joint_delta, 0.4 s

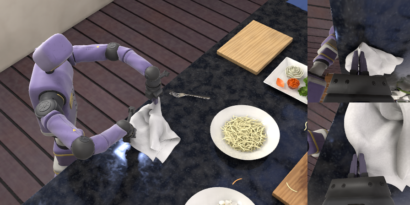R joints 106 56 -124 114 -79 42 -34, 335 -118 17, 6 43 -90, 99 -14 0, 3. L joints 96 8 -94 55 94 -88 92, 452 26 75, 0 1 -100, 70 -71 -1, 2. Torso joints 396. Camera 503 -1168 1440, -3 66 -75, 100 -3 -6

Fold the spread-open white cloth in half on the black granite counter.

R519517502517498515509497 L510516508530500502514498
